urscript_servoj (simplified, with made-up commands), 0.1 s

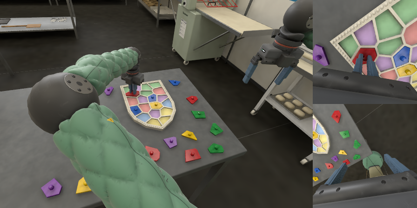R joints 101 18 -65 101 -73 115 -91, 638 69 307, 0 0 -100, 0 -100 0, 110. L joints -51 133 32 79 122 -70 -13, 873 549 33, 0 0 -100, -45 -90 0, 13. Torso joints 529. Base. Camera 177 482 615, 72 -7 -69, -3 -100 8
right: servoj([1.7701, 0.3212, -1.1334, 1.7612, -1.2726, 2.0117, -1.5934])
right: rq_move(0)
left: servoj([-0.8924, 2.3212, 0.5633, 1.3784, 2.1221, -1.2296, -0.2279])
left: rq_move(225)
set_torso([0.529])
set_base([0.000, 0.000, 0.0000])

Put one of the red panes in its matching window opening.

left: servoj([-0.8970, 2.3216, 0.5634, 1.3776, 2.1213, -1.2254, -0.2280])
left: rq_move(233)
set_base([0.000, 0.000, 0.0001])
